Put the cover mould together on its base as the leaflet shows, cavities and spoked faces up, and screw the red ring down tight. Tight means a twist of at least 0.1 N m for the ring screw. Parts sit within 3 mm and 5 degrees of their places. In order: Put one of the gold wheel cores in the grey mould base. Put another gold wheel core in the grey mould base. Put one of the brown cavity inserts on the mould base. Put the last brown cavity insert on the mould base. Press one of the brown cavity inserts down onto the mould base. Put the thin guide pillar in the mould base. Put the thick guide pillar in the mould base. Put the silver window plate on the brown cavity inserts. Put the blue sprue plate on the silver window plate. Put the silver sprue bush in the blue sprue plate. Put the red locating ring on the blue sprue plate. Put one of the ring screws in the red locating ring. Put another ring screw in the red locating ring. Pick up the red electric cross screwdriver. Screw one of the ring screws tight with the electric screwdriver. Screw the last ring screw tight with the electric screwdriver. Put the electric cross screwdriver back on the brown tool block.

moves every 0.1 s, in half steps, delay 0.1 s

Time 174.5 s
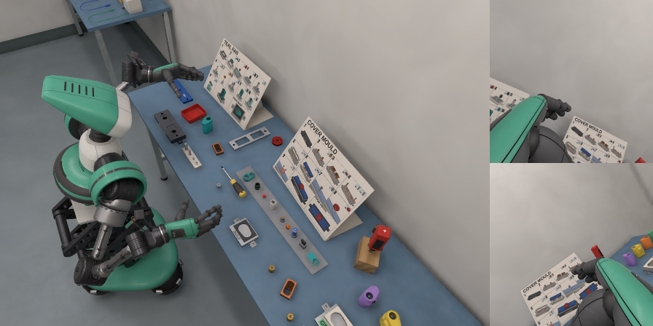C551 R470727391540521589591477464096t515488623i521606624m504606625r487607622l472604602e372788360 L451691493578531446439516422096t515512623i521394624m504394625r487393622l472396602e382731566

hold
Lm500502500
Li498500500m500519499r500511501l500502501
Li496500500m500544485r500542494l502524507
Li495500500m501555462r502563467l506554496
Lm502541456r503551448l507561468
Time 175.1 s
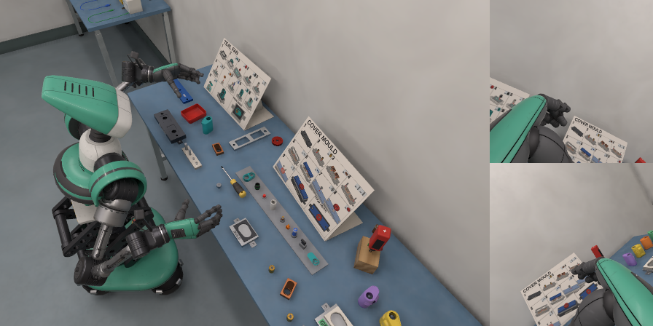C551 R470727391540521589591477464096t515488623i521606624m504606625r487607622l472604602e372788360 L451691493578531446439516422080t515512623i517394624m504439609r488437613l474423609e382731566

Li498500500m502517469l505539455
Ll501510465
Lm500501494l500499484
Lm500500496r500499495l500499494
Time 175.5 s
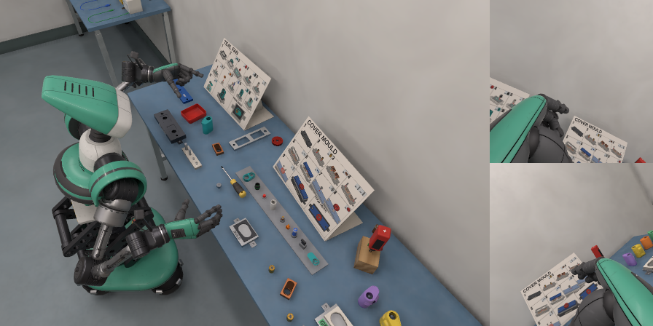C551 R470727391540521589591477464096t515488623i521606624m504606625r487607622l472604602e372788360 L451691493578531446439516422072t515512623i516395624m506456578r490461571l478461564e382730566

Rm500498500 Lm500500497
Ri498500500m500481499r500489501l500498501
Ri496500500m500456485r500458494l502476507
Ri495500500m502445462r502437467l506446496
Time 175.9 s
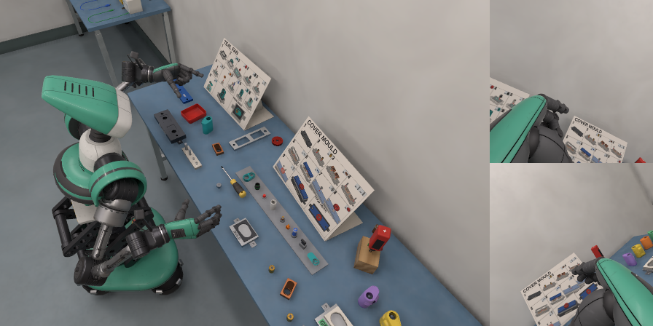C551 R470727391540521589591477464096t515488623i520606624m504594625r487599622l472602603e372788360 L451691493578531446439516422072t515512623i515395624m506456575r490460566l478461560e382730566

Rm502459456r503449447l507439468
Ri498500500m502483469r502477457l505461455
Rl501489465
Rm500499494r500500496l500500486
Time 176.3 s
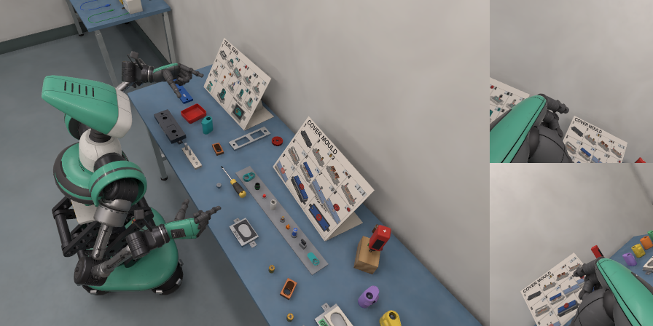C551 R470727391540521589591477464071t515488623i516605624m506544580r490539572l479537570e372788360 L451691493578531446439516422072t515512623i515395624m506456575r490460566l478461560e382731566

Rm500500496r500500498l501500496
Rr500500498l501500498 Le513514493
Rr500500498l501500498 Le538538476
Rr500500498 Le555558462
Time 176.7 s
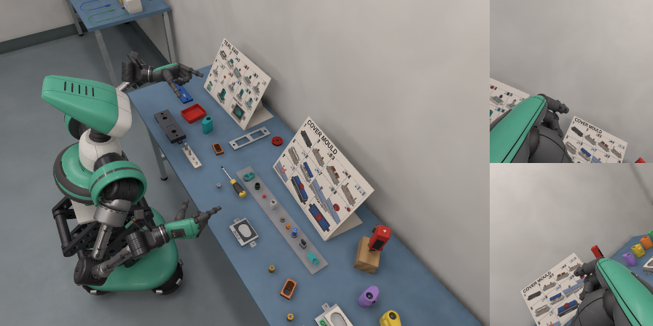C551 R470727391540521589591477464072t515488623i515605624m506544575r490539569l479538562e372788360 L451690493578531446439516422072t515512623i515395624m506456575r490460566l478461560e383731566

Rr500500498l500500499 L502502498e558562452
Rl500501499 Le553558446
Rr500501499 Le550556441
Rr500501499l500501499 L500500500e539544446
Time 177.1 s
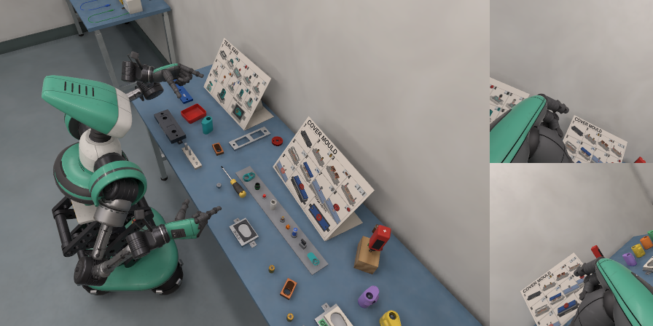C551 R470727391540521589591477464072t515488623i515605624m506544575r490539567l479539560e372788360 L451690493578531445439516422072t515512623i515394624m506456575r490460566l478461560e396746554

Le521524468
hold
hold
R510512495t500503501i500497501 L493512511500500502500t500497501i500503501e488502521
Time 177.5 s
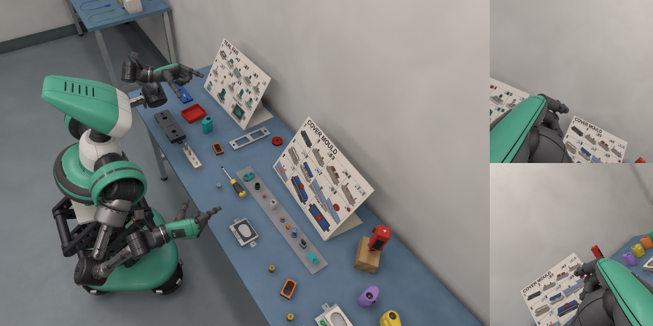C551 R470727391540521589591477464072t515488623i515605624m506544575r490540566l479539559e372788360 L451690493578531446439516422072t515512623i515394624m506456575r490460566l478461560e398749550

R523528488t500509502i500492502 L486526523500502504500t500491502i500508502e472508543
R538548480498502502500t500511501i500489501 L478542540500506504500t500489501i500511501e452520567
R548560477496506504500t500511500i500487500 L469552551501508506500t500489500i500513500e446540568
R559574470493510509500t500510500i500489500 L464568564503510508500t500490500i500511500e442566562
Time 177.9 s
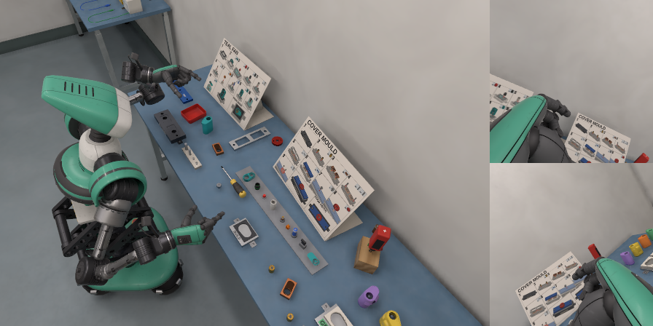C551 R476734387541522588591478464057t515498625i516595626m506544575r490540566l479539559e372789360 L448697499576533444437515424057t515502625i516405626m506456575r490460566l478461560e393751558

R565580467491510509500t500511500i500488500 L463572568503512510500t500489500i500512500e439582550
R569586467491512511500t500512500i500494500 L463578570503512510500t500487500i500512500e430588545
R569586467491514511500t500504500i500495500 L461576570503512510500t500489500i500505500
R569586465491514513500t500503500i500496500 L459578570503512510500t500497500i500504500
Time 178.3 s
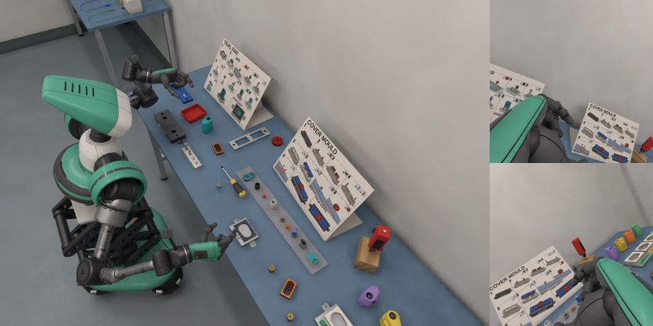C551 R491753380546531583589483457037t515511625i516583625m506544575r490540566l479539559e375789359 L440714514568539438430512430033t515487625i516421625m506456575r490460566l478461560e377771571

R569584465491514511500t500499500i500499500 L459576570503512508500t500498500
R569586465491514513500t500508499i500492499m500500498r500500499l500500499e525484485 L461576570503510508500i500504500m500500499l500500499
R569586465491514513500t500501500i500499500m500500499l500499500e528480483 L461576570503510510500t500491499i500510499m500500497r500500498l500499498
R569584465489516515500t500503500i500497500 L461576570503512510500t500499500i500501500m500501500r500500499l501500500
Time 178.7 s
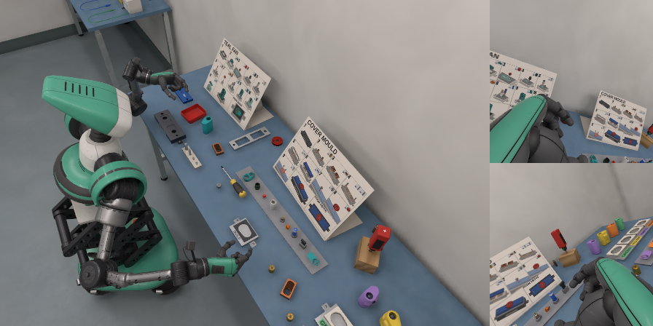C551 R503769373549539578587487452031t515514624i516577625m506544574r490540566l479539559e379787358 L432727527562543435425510435030t515485625i516423625m506456574r490460566l478461560e362784573

R567582467488520517500t500499500i500503500l500500501 L461578570503512510500i500497500m500500501r500500501
R559570472488522521500r500500501 L461578572503512508500r500500501l500500501
R548556477488524523500 L461578572503512508500e430558459
R534538482490522521500 L461578570505512510500e439548458
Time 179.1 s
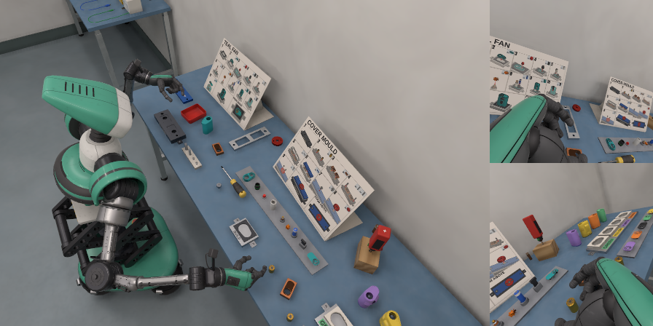C551 R516785367553551568581494442032t515514624i516579625m506544574r490540566l478539560e386782354 L424743541554548431419506441030t515484625i516423625m506456574r490460566l479461560e344798570

R525526487492518517500 L461578570505510510500e448538459
R515514492493514513500 L461576570505510510500
R510510495493510509500 L463576568503512508500
R504504498496506504500 L466570562503512508500
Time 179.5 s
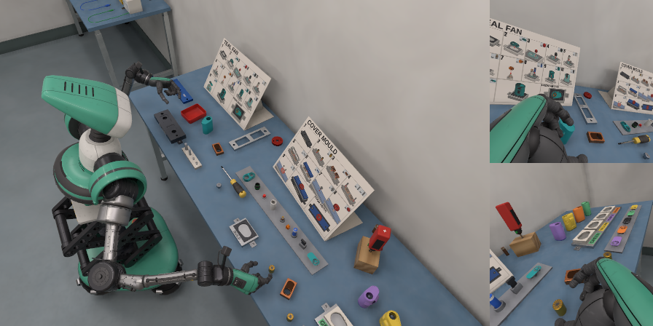C551 R521791364554560560575500433032t515514624i516579625m506544574r490540566l478539560e391776351 L416759555546553429415503448030t515484625i516422625m506456574r490460566l478461560e332807561

R502502500 L468564558505510508500
L473554549505508506500
L476544541503506506500
L483534530502504504500
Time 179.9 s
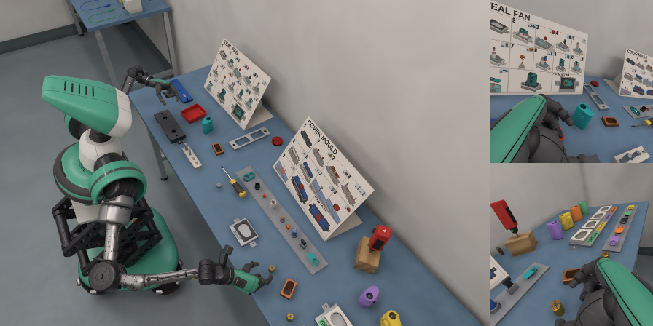C551 R521791364554561558573500432032t515514624i516579625m506544574r490540566l478539560e392776351 L410772566539556427411501454030t515484625i516422625m506456574r490460566l478461560e326809557

L488524523502504504500
L493514513
hold
hold
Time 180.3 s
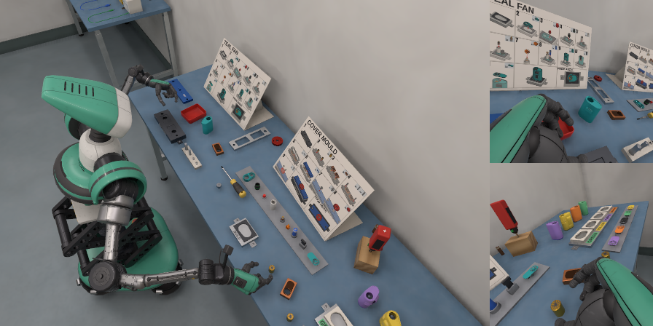C551 R521791364554561558573500432032t515514624i516579625m506544574r490540566l478539560e392776351 L408776570536557426410500456030t515484625i516422625m506456574r490460566l478461560e324809557

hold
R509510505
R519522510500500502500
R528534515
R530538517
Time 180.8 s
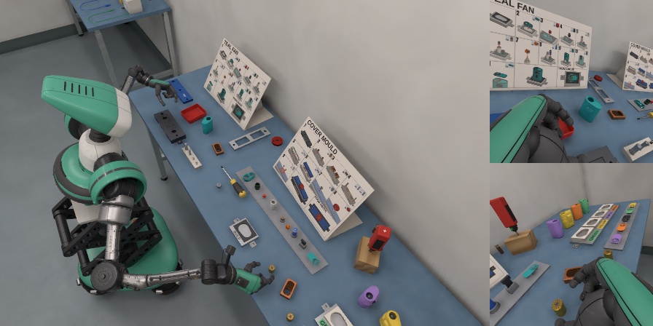C551 R524795365553562558574500432032t515514624i516579625m506544574r490540566l478539560e395776351 L408776570536557427410500455030t515484625i516422625m506456574r490460566l478461560e324809557

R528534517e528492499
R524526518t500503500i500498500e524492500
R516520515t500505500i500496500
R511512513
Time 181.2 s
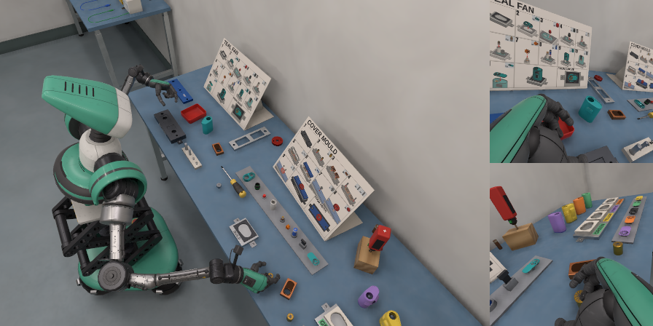C551 R529801368553562558574500432031t515515624i516579625m506544574r490540566l478539560e399775351 L408776570536557427410500455030t515484625i516422625m506456574r490460566l478461560e324810557

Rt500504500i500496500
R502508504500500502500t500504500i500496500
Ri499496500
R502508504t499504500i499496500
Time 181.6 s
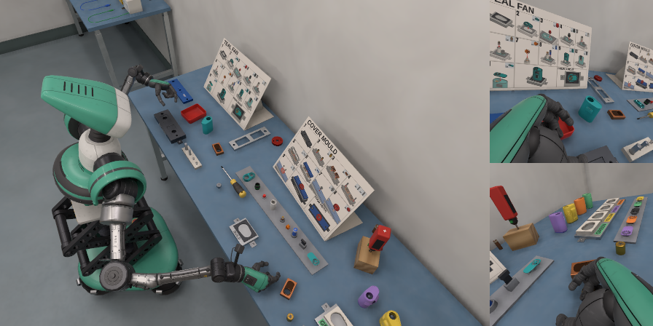C551 R530801369554562557573500432023t515521624i516574625m506544574r490540566l478539560e400775351 L408776570536557427410500455030t515484625i516422625m506456574r490460566l478461560e324809557

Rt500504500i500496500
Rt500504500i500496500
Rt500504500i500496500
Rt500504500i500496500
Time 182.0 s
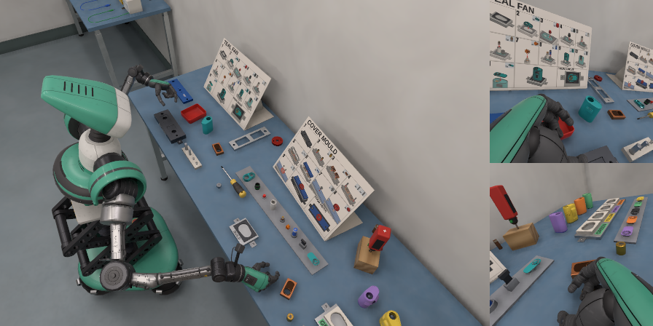C551 R530801369554562557573500432017t515525624i515570625m506544574r490540566l478539560e400775351 L408776570536557427410500455030t515484625i516422625m506456574r490460566l478461560e324809557

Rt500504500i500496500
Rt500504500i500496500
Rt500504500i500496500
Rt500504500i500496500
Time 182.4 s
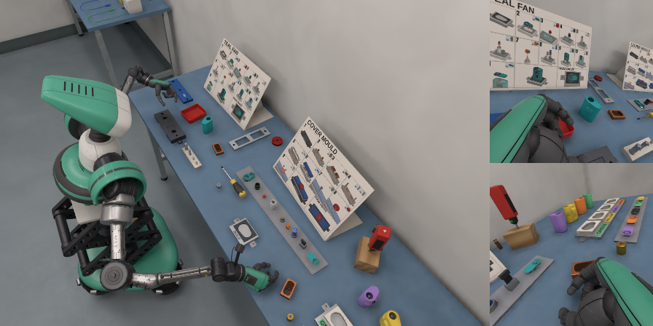C551 R530801369554562557573500432010t515530624i516565625m506544574r490540566l478539560e401775351 L408776570536557427410500455030t515484625i516422625m506456574r490460566l478461560e324809557

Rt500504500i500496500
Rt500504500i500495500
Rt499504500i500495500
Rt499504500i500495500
